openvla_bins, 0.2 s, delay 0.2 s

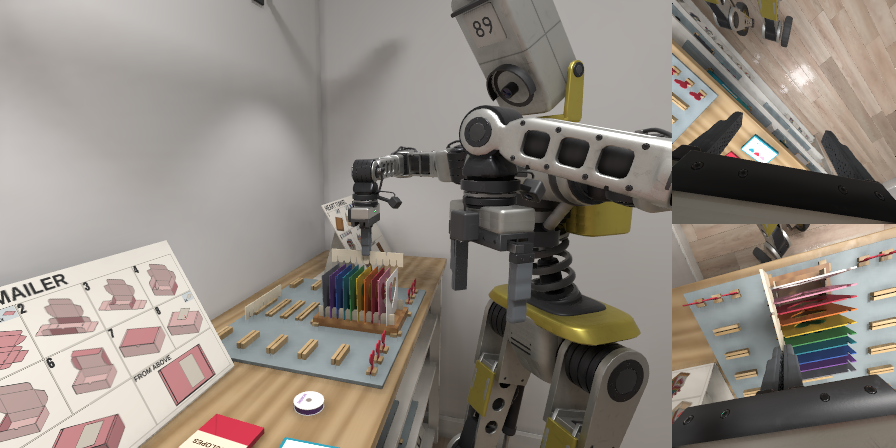R 81 70 1079, 3 98 18, -35 18 -92, 3. L 195 93 533, 2 98 17, 27 16 -95, 110. Base. Camera 441, -2 -98 -17

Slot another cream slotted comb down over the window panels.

128 132 129 128 128 128 1 128 128 128 128 128 128 255 128 128 128
